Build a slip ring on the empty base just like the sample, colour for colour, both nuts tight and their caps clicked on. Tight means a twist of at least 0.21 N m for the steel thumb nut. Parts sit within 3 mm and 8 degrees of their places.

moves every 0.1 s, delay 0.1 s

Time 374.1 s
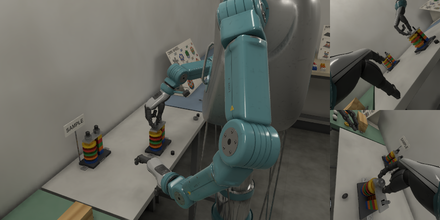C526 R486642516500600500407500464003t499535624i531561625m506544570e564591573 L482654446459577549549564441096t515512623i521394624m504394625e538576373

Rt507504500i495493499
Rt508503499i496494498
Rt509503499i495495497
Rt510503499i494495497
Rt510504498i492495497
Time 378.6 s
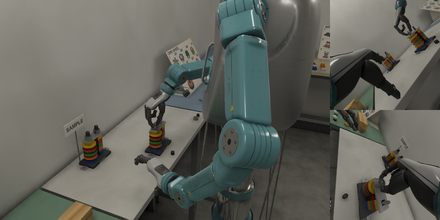C526 R486642516500600500407500464007t506532624i525563626m506544570e564591573 L482654446459577549549564441096t515512623i521394624m504394625e538576373

Rt511507497i494493497
Rt509508498i495492498
Rt507509498
Rt503497500i498503500
Rt502495500i499505500
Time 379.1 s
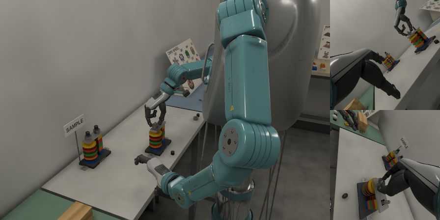C526 R486642516500600500407500464011t516529624i515566626m506544570e564591573 L482654446459577549549564441096t515512623i521394624m504394625e538576374

Rt499495500i501505500
Rt492498500i507502500
Rt485502500i513497500
Rt483507500i516493500
Rt489509500i511492500
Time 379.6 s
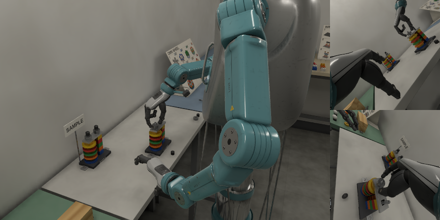C526 R486642516500600500407500464016t506525624i525569626m506544570e564591573 L482654446459577549549564441096t515512623i521394624m504394625e538576373

Rt497509499i503492499
Rt505510499i496491498
Rt508510499i494490498
R500501500t508505500i495493498
Ri495494498
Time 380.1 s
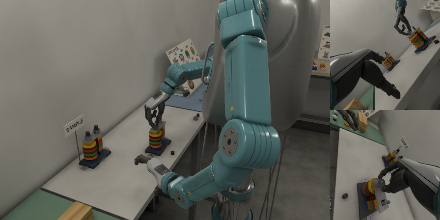C526 R486642516500600500407500464002t501536624i530560626m506544570e564591573 L482654446459577549549564441096t515512623i521394624m504394625e538576373

Rt508504499i495495498
Rt510503499i494495498
Rt511503499i493495498
Rt512504498i493495497
Rt512506498i493494498
